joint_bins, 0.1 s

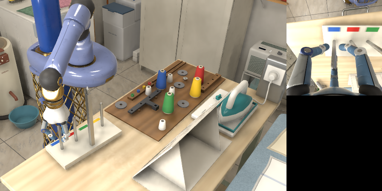R joints 31 48 -32 80 27 60 -121, 404 -428 95, 0 0 -100, 61 79 0, 30, tips 0 -23 147, 19 12 146, -19 11 146. Torso joints 594. Base. Camera 1142 -930 916, -47 65 -59, 79 61 4

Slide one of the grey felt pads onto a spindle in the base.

128 123 126 125 125 135 130 55 128 128 128 128 128 128 128 128 128 128 128 128 128
